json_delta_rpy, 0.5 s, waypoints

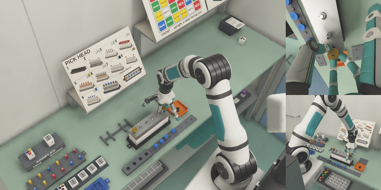R 531 -198 124, 0 0 -100, 22 -97 -1, 21, tips 0 -19 145, 100 -32 140, 11 15 145, -11 15 145, -95 -31 143. Camera -5 597 1409, 41 -48 -78, -76 -65 0

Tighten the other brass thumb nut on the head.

{"arm": {"position": {"x": -0.5, "y": 0.0, "z": 0.1}, "rotation": {"roll": -0.1, "pitch": 0.1, "yaw": -60.7}, "grip": 0.04, "thumb": {"thumb_x": 0.0, "thumb_y": 12.8, "thumb_z": -7.2}, "index": {"index_x": -0.2, "index_y": 0.1, "index_z": 0.4}, "middle": {"middle_x": -6.4, "middle_y": -9.0, "middle_z": -5.9}, "ring": {"ring_x": 4.0, "ring_y": -10.0, "ring_z": -5.9}, "little": {"little_x": -4.6, "little_y": -1.5, "little_z": -3.6}}}
